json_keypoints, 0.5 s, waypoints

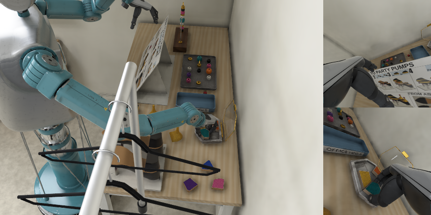R 614 -402 34, 2 2 -100, 100 7 2, 34, tips 15 22 124, 21 71 126, 4 71 125. L 532 60 345, 0 0 -100, -100 0 0, 96, tips 15 12 123, 21 -106 124, 4 -106 125. Base. Camera 81 -1089 1064, 30 63 -72, 91 -42 0
{"right": {"points": [612.1, -403.6, 153.8, 587.2, -403.6, 33.3, 641.2, -399.6, 34.3], "thumb": [14.9, 22.0, 124.0], "index": [20.9, 71.4, 125.5], "middle": [3.6, 70.8, 125.4]}, "left": {"points": [532.0, 59.9, 464.7, 474.1, 59.9, 344.7, 590.1, 60.0, 344.7], "thumb": [15.2, 12.0, 123.1], "index": [21.2, -105.6, 124.2], "middle": [4.1, -106.2, 125.3]}, "base": [0.0, 0.0, 0.000]}

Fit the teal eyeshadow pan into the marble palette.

{"right": {"points": [611.9, -403.7, 153.1, 582.5, -404.0, 32.6, 645.5, -399.4, 33.7], "thumb": [15.0, 17.8, 124.0], "index": [21.2, 75.6, 125.6], "middle": [3.6, 74.9, 125.6]}, "left": {"points": [532.3, 59.7, 464.4, 474.4, 59.8, 344.4, 590.4, 59.8, 344.5]}, "base": [0.1, -0.1, 0.000]}
